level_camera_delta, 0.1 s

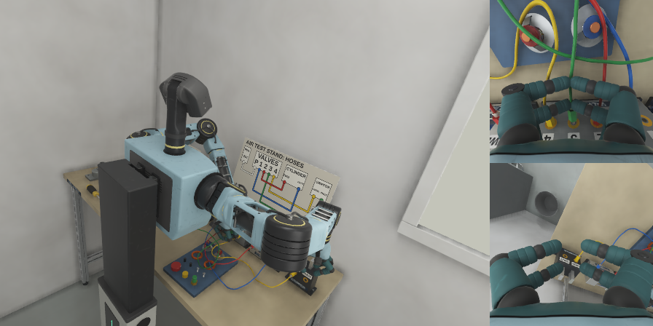R 306 635 681, 0 100 0, -98 0 22, 22, tips 19 -19 109, 19 19 109, -19 19 109, -19 -19 109. L 34 811 1010, 4 100 3, -70 0 71, 0, tips 19 6 110, 19 -8 110, -19 -7 110, -19 7 109. Base. Camera 856, 6 39 92, 99 -15 0

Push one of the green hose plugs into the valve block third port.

R500500500500500500501t500500500i500501500m500500500r500500500 L502499503500500500501t500496498i500505497m500505497r500496497 B500500500
